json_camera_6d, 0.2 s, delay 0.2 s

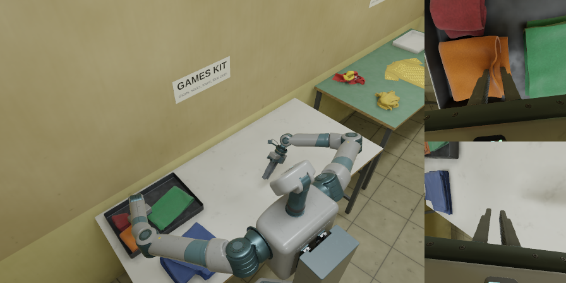R 320 211 1880, -41 85 32, 66 5 75, 20. L -393 505 1805, 0 76 65, 68 -48 56, 26. Base. Camera 1625, -6 -72 -70
{"right": {"position": [0.320, 0.211, 1.880], "rotation": [-0.623, -0.519, 0.586, 0.664, 0.046, 0.746], "gripper": 0.020}, "left": {"position": [-0.393, 0.505, 1.805], "rotation": [-0.734, -0.445, 0.513, 0.679, -0.478, 0.557], "gripper": 0.026}, "base": [0.000, 0.000, 0.000]}

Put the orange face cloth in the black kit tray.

{"right": {"position": [0.320, 0.211, 1.880], "rotation": [-0.623, -0.519, 0.586, 0.664, 0.046, 0.746], "gripper": 0.020}, "left": {"position": [-0.397, 0.508, 1.803], "rotation": [-0.734, -0.443, 0.514, 0.679, -0.477, 0.558], "gripper": 0.022}, "base": [0.000, 0.000, 0.000]}
